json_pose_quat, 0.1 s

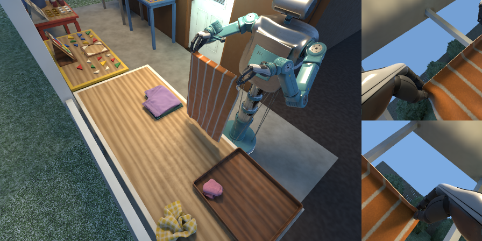R 606 -178 1400, 71 13 -69, 68 11 72, 0, tips 15 37 125, 22 52 126, 3 51 125. L 604 162 1401, 68 -22 -70, -66 21 -72, 0, tips 12 -39 125, 22 -48 125, 9 -50 127. Base. Camera 1283 555 1970, -41 -49 -77, -80 60 4
{"right": {"position": [0.606, -0.178, 1.400], "rotation": [0.251, 0.595, 0.700, 0.303], "gripper": 0.000, "thumb": [0.015, 0.037, 0.125], "index": [0.022, 0.052, 0.126], "middle": [0.003, 0.051, 0.125]}, "left": {"position": [0.604, 0.162, 1.401], "rotation": [0.230, -0.545, 0.742, -0.315], "gripper": 0.000, "thumb": [0.012, -0.039, 0.125], "index": [0.022, -0.048, 0.125], "middle": [0.009, -0.050, 0.127]}, "base": [0.000, 0.000, 0.000]}

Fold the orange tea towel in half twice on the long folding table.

{"right": {"position": [0.607, -0.180, 1.402], "rotation": [0.254, 0.598, 0.699, 0.300], "thumb": [0.018, 0.068, 0.112], "index": [0.019, 0.031, 0.116], "middle": [0.005, 0.042, 0.121]}, "left": {"position": [0.605, 0.165, 1.402], "rotation": [0.230, -0.544, 0.743, -0.314], "thumb": [0.018, -0.068, 0.111], "index": [0.019, -0.032, 0.117], "middle": [0.005, -0.038, 0.120]}}
